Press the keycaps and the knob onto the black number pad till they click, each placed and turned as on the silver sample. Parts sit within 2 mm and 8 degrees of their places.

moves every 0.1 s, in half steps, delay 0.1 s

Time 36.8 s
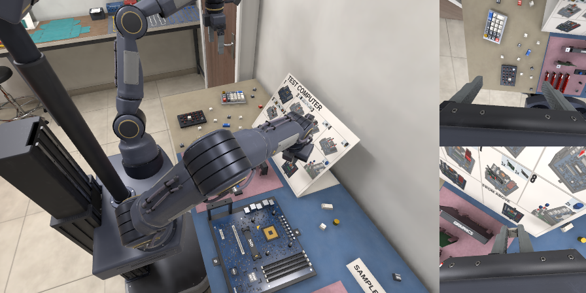C548 R560657383520593529583499444018e499573312 L496601481500600500532500405110e430564445

R403500594500474500500
R402498596500474500500
R403498594500474500500
R403498594502476501500
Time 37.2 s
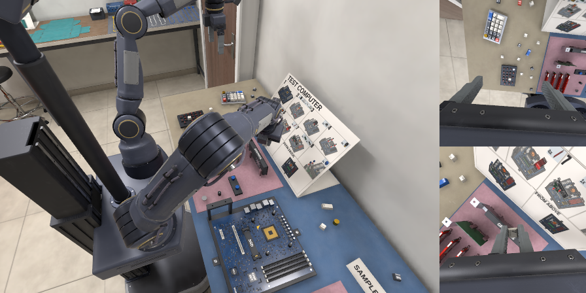C548 R538657405514593533593500463018e496571323 L496601481500600500532500405110e430564444

R400500598502474501500
R403498594500474500500
R403498592500476500500
R401498593500476500500
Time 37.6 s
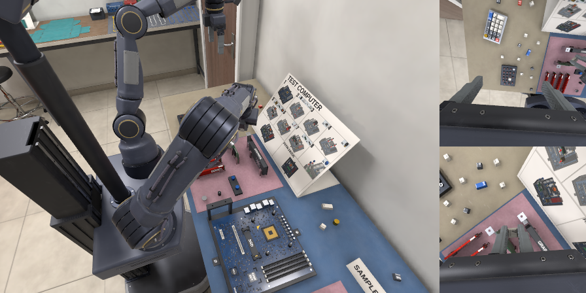C548 R517657426507593535598500481018e494573337 L496601481500600500532500405110e430564444

R403498594500474500500
R404498593502474501500
R404498593503476500500
R403500592503476500500
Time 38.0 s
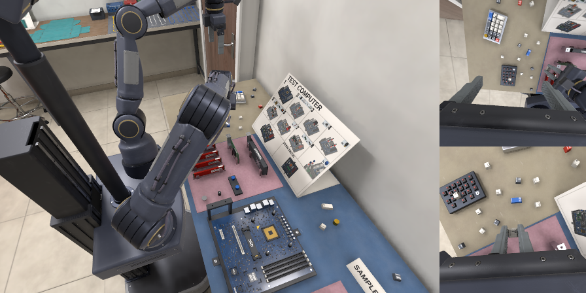C548 R497657447500594535600500499018e490578354 L496602482500600500532500405110e430564444

R401508593500474500500
R404542593500474500500
R404576593502476501500e470580598
R408588588503476500500e464590596
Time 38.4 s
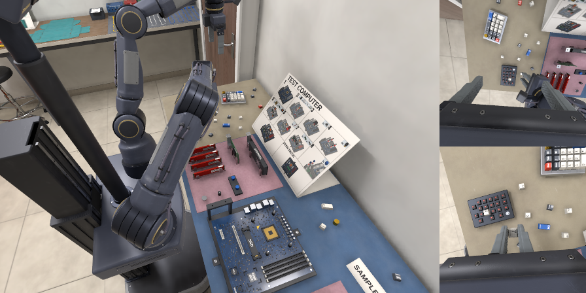C548 R476663467493594534598500518018e484590374 L496601481500600500532500405110e430564444

R421576578503480500500e460586583
R443560552503486500500
R469546527503492500500
R490524510
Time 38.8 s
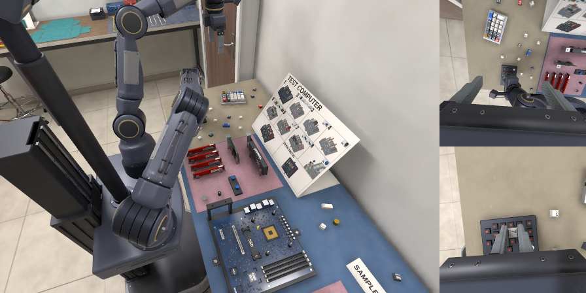C548 R462679481489594534595500530018e477604387 L496602482500600500532500405110e430564444

hold
hold
hold
R500506497
